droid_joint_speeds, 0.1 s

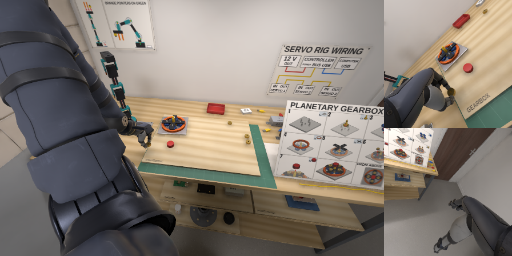R joints 38 123 -29 123 108 -51 18, 388 -433 269, 0 0 -100, 100 0 0, 96, tips 15 -12 123, 21 106 124, 4 106 125, -13 107 122, -28 104 102. L joints 1 138 -73 131 148 23 -11, 239 562 64, 0 0 -100, -80 -60 0, 6, tips 15 -33 124, 15 -64 125, 7 -44 64, -10 -41 58, -21 -41 52. Torso joints 586. Base. Head 52 40. Camera 102 68 547, 47 60 -64, 79 -62 0

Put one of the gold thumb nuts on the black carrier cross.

[-0.08, -0.02, 0.11, 0.00, -0.02, -0.03, 0.06, 0.00, 0.000, 0.000, 0.000, 0.000, 0.000, 0.000, 0.000, 0.000, 0.000, 0.000, 0.000, 0.000, 0.000, 0.000, 0.000, -0.74, 0.35, 0.76, -0.40, 0.69, -0.35, 0.65, 1.00, 0.000, 0.000, 0.000, 0.000, 0.012, 0.000, 0.000, 0.000, 0.000, 0.000, 0.000, 0.000, -0.003, -0.009, -0.008, -0.004, 0.000, 0.000, 0.00, 0.00, 0.00]
